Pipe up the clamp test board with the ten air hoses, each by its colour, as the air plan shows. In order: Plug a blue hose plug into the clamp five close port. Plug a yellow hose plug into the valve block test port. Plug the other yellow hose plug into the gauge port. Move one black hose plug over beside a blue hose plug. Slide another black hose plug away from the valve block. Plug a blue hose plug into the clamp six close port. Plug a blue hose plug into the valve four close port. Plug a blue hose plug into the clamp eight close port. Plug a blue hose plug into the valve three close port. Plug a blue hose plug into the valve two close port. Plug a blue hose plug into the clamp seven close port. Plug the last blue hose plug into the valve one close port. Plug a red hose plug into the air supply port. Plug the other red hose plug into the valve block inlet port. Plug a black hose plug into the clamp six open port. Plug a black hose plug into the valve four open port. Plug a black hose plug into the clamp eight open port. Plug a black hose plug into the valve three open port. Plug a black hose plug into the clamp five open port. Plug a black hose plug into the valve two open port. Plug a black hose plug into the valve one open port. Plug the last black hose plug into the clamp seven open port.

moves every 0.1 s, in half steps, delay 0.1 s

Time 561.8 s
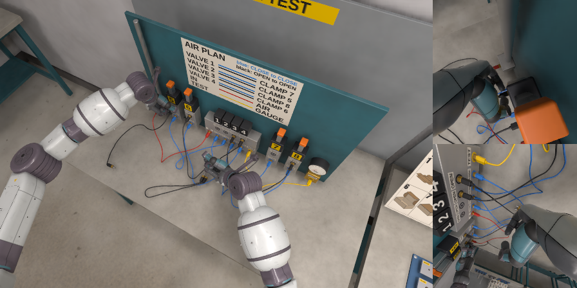C562 R482745364425504566503600498008t524538633i526578635m509554593e544733218 L445756425566574492568436465009t524462633i526421635m509445593e342713344

L481482499
L468474492
L461472483
L459474475
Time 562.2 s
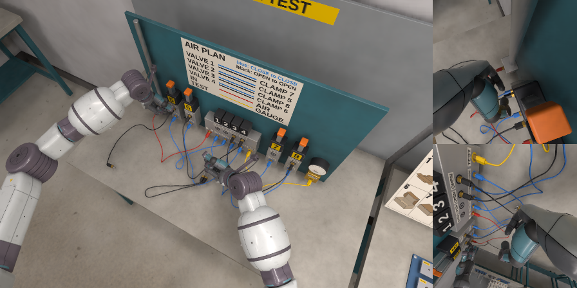C562 R482745364425504566503600498008t524538633i526578635m509554593e544733218 L440752424566574493568436465009t524462633i526421635m509445593e336712344

L461478471500500500500
L476488481
L492494493
hold
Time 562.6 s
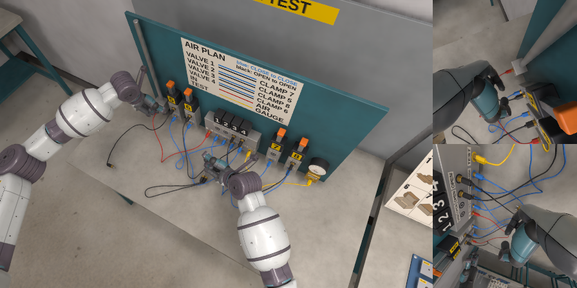C562 R482744364425504566503600498008t524538633i526578635m509554593e544733218 L434749420566574493568436465009t524462633i526421635m509445593e329712343

hold
R509502495 L483502489502504504500e477492496
R519502489 L461502476503510505500
R530500484 L441500464507514508500
